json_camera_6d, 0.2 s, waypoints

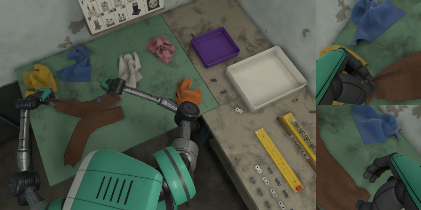R -257 -70 1306, 0 39 92, -67 -68 29, 41, tips 15 19 124, 24 75 125, 7 75 126, -10 40 66, -21 39 59. L -547 -21 1282, 1 39 92, -6 92 -39, 0, tips 16 -45 122, 16 -59 125, 3 -48 120, -10 -43 56, -22 -42 51. Base. Camera 2042, 0 -39 -92
{"right": {"position": [-0.257, -0.070, 1.306], "rotation": [-0.741, 0.619, -0.259, -0.671, -0.682, 0.291], "gripper": 0.041, "thumb": [0.015, 0.019, 0.124], "index": [0.024, 0.075, 0.125], "middle": [0.007, 0.075, 0.126], "ring": [-0.010, 0.040, 0.066], "little": [-0.021, 0.039, 0.059]}, "left": {"position": [-0.547, -0.021, 1.282], "rotation": [0.998, 0.057, -0.031, -0.065, 0.918, -0.390], "gripper": 0.000, "thumb": [0.016, -0.045, 0.122], "index": [0.016, -0.059, 0.125], "middle": [0.003, -0.048, 0.120], "ring": [-0.010, -0.043, 0.056], "little": [-0.022, -0.042, 0.051]}, "base": [0.000, 0.000, 0.000]}

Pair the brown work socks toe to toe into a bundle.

{"right": {"position": [-0.254, -0.070, 1.306], "rotation": [-0.821, 0.527, -0.220, -0.571, -0.755, 0.322], "gripper": 0.046, "thumb": [0.015, 0.016, 0.124], "index": [0.024, 0.077, 0.125], "middle": [0.007, 0.077, 0.126], "ring": [-0.010, 0.041, 0.066], "little": [-0.021, 0.039, 0.059]}, "left": {"position": [-0.547, -0.022, 1.282], "rotation": [0.998, 0.057, -0.031, -0.065, 0.919, -0.390], "gripper": 0.000, "thumb": [0.020, -0.072, 0.107], "index": [0.020, -0.038, 0.117], "middle": [0.005, -0.042, 0.116], "ring": [-0.010, -0.043, 0.056], "little": [-0.022, -0.042, 0.051]}, "base": [0.000, 0.000, 0.001]}
